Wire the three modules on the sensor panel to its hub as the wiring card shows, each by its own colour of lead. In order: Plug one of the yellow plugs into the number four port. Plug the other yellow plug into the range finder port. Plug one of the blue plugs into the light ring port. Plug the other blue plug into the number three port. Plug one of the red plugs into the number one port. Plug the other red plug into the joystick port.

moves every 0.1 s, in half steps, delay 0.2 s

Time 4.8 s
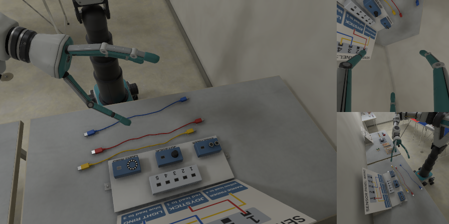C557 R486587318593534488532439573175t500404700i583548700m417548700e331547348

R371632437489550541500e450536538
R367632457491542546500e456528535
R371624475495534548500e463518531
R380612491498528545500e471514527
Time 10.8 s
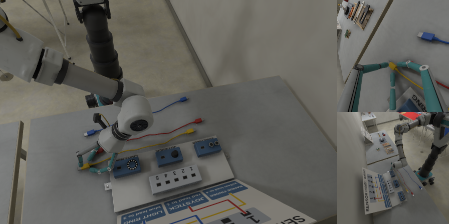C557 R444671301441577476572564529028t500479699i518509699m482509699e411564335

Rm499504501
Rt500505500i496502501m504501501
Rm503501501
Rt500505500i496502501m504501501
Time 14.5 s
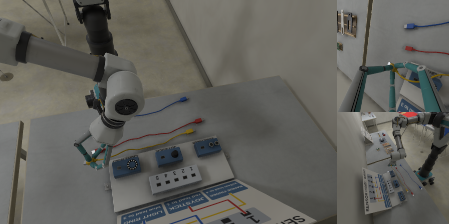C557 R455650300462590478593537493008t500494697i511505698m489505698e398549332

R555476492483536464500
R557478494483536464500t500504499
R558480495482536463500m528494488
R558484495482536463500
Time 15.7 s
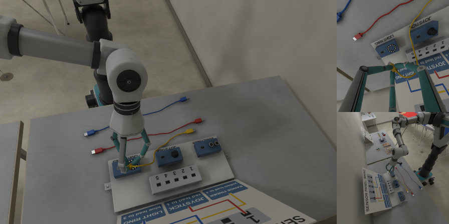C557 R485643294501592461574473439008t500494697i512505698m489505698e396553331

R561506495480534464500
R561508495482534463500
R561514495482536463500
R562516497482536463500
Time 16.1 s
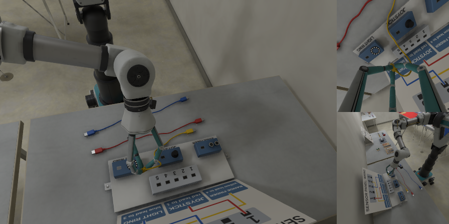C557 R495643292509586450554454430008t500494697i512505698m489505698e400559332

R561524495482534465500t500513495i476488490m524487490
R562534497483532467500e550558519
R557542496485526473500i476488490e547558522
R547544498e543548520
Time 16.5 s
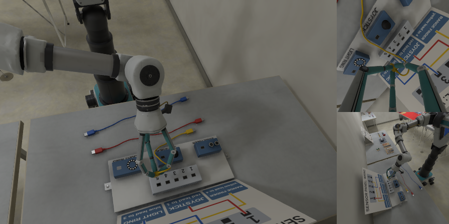C557 R505646290515579440530439427007t500495697i512505698m489505699e406568334

R533536500e531536515
R517522501
hold
R501502501
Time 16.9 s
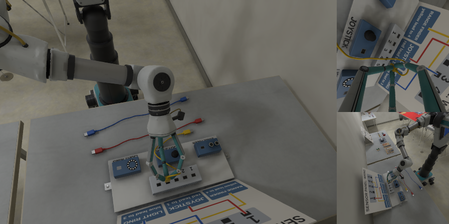C557 R512652289517575435517433427007t500495697i512504699m489504699e412574337

hold
hold
hold
hold
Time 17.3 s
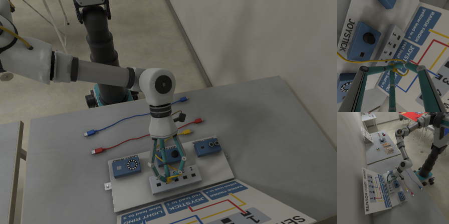C557 R512653289517574435517433428007t500495697i512504699m489504699e412574337

hold
R500500503
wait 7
R501500501504498502500
R500504500510496505500
R500506500511494503500
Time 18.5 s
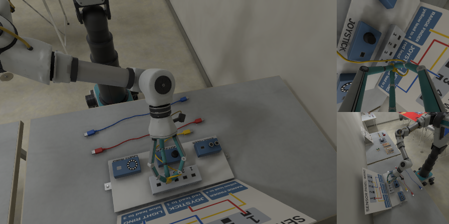C557 R512653289517574435517433428007t500495697i512504699m489504699e412574337

R501510501507496502500
R500510503
R500512503
R500510503
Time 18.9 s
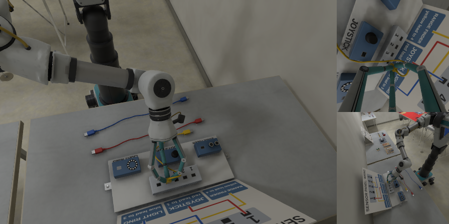C557 R512655289517578439520437425007t500495697i512504699m489504699e411574337

R500510503
R500510503
R500512503
hold
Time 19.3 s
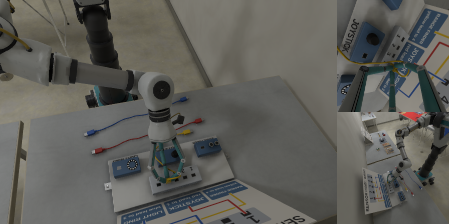C557 R512657289518578439520437425006t500496696i512504699m489504699e411575337

hold
hold
hold
R501508501
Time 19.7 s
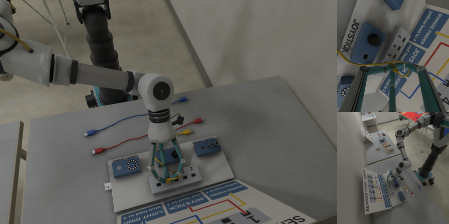C557 R512658289518577439520437425006t500496696i512505699m489505699e411576337

R500512503
R500518503
R498524504
R498528504e504508504
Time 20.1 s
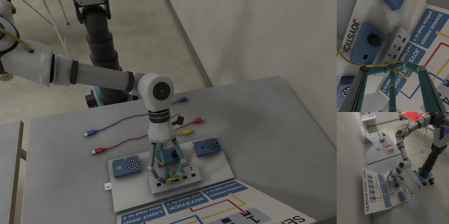C557 R512658290518577439520436425006t500497696i512505699m489505699e412576337

R497528503
R499524501
hold
hold
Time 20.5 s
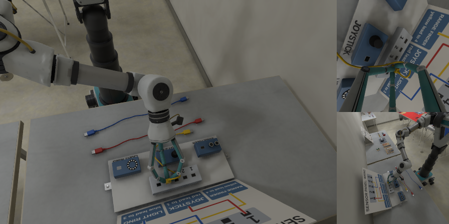C557 R512660290518577439520436426006t500503693i512504699m489505699e412577338

hold
R499518499
R499520499
hold
R499520499
Ri476490490m524490490
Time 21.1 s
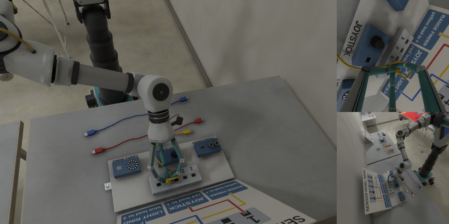C557 R512661290518577439519436426006t500504693i512504699m489505699e412577338

Rt500499502i483496495m518494494
Rt500494504i490499498m511498497
Rt500491505i494502500m507501499
R500506497i493501499m508500498
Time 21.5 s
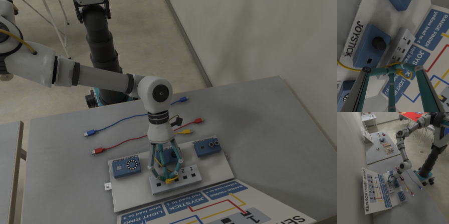C557 R512662291518577439520437425001t500506692i507499697m493500698e412578338

R500498503
R500488506t500492504m508500498
R501486507t500488505i496504500m504502499
R501486507497500500500t500482506i503508501m497507501
Rt500478505i508510501m493510501
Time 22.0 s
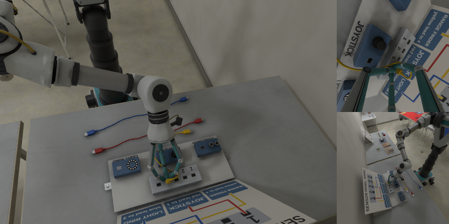C557 R512661291518578439520437425001t500505694i508498698m492499698e412577338

Rt500480505i507510501m494510501
Rt500491502i507508502
Rt500493501i506509502m498501500
Rt500493501i503506501
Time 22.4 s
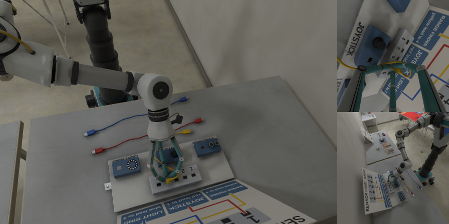C557 R512660292518577438520436426018t500486698i513505698m485509699e411577338

R501500501501500501500i501502500
R503492497504500502500t500493502i499498500
R503482492506498503500
R503482492t500500501i496497498m504498499
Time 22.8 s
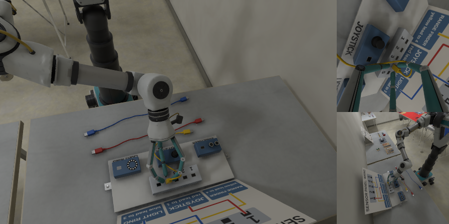C557 R512659291518577439520436426024t500483698i517512700m484509699e411577338

R503486494503498503500t500508498i491494497m510494497
Rt500512496i489494496m512493496
Rt500498500i502502501m496503501
Rm495505502
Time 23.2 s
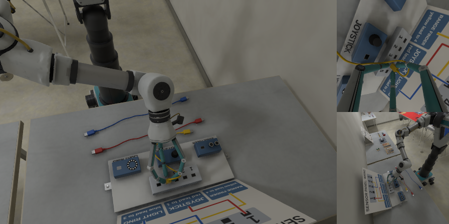C557 R512658290517579441521438424015t500486698i514506698m488506698e412575337

Ri503505502m495506502
Rm498502501
Ri501501501m500500499
Ri500499500m501499500
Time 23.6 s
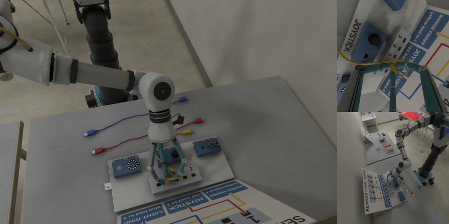C557 R512657290517579441521438424025t500482699i516510700m483510700e412575337

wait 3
R502484496
R505472490t500502501i497498500m503498500
R505472487t500504501i495497500m505497500
Rt500505500i495497500m505497500
R501492499t500502499i498500499m502499499
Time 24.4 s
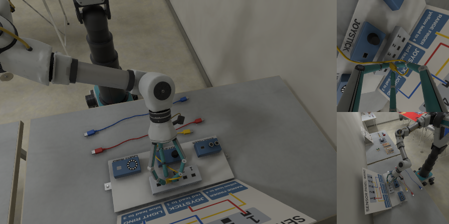C557 R512655289517579441521438424020t500483700i514508700m486508700e412573337

Rt500507498i492496497m508495497
Rt500509497i491495496m509494496
hold
Rt500508498i493496498m507496498
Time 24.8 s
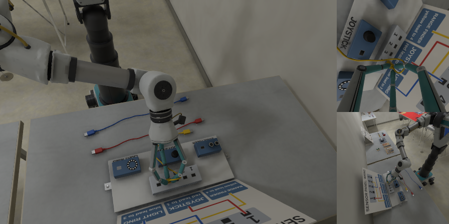C557 R513654288517579441521438424008t500487699i508505698m492505698e412573337

R501498501t500508498i491495497m508495497
R501506501t500509497i490495496m509494496
R501514501t500511496i488493495m511493495e504504502
R500520503t500512496i487493495m513493495
R498524507t500512496i486491494m514491494
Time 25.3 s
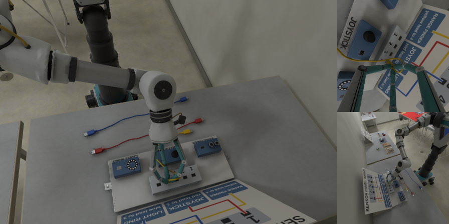C557 R513654288517579441521438424006t500489698i507505698m493505698e412573337

R497526508t500512496i485490493m515490493
R495528513t500512496i483488492m516488492
R495528515
R495526518t500501500i488491495m511491495
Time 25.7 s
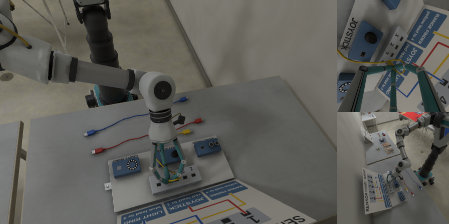C557 R513656288517578440521437425003t500497695i508507699m492507699e412574337

R495526518t500496502i493493497m507493497
R497524514
hold
Rm508493497
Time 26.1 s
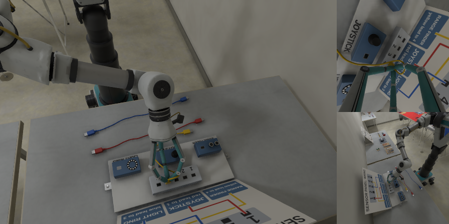C557 R512657290517578440521437425005t500496697i508508699m492508699e412575337

Ri492492497
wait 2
R500508500
R502498493
R503492492
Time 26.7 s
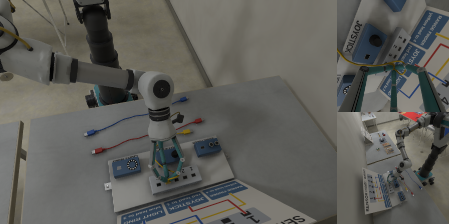C557 R512657291517578439521437425007t500495697i508509699m492509699e412575337

R503488492
R502490496t500498501i496497499m504497499
Rt500493501i503502500m497502500
Rt500490501i507506501m493506501
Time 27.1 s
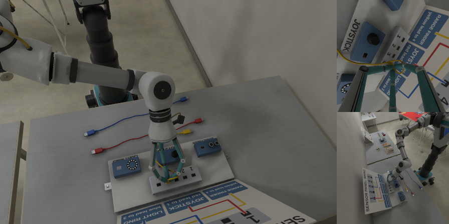C557 R512656289517579441522438424004t500492698i508503698m492503698e412574337

Rt500491501i508507501m492507501
Ri507505501
R501496504i505504501
R500488508
